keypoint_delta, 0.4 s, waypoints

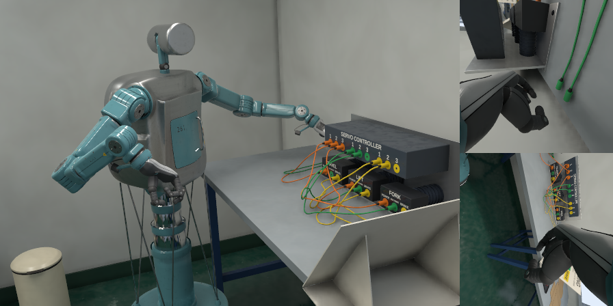R -198 466 1188, 19 86 -48, 82 12 56, 12, tips 17 28 107, 18 66 108, 6 44 74. L 468 570 2116, 65 71 27, -39 0 92, 12, tips 18 -28 106, 17 -66 108, 7 -44 74. Base. Camera 653, -2 26 96, 100 7 0

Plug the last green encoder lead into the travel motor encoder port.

R500500500504501502496499497t500499500i500500500m500500500 L500545499498499507502499499t500500500i500499500m500500500 B500500500
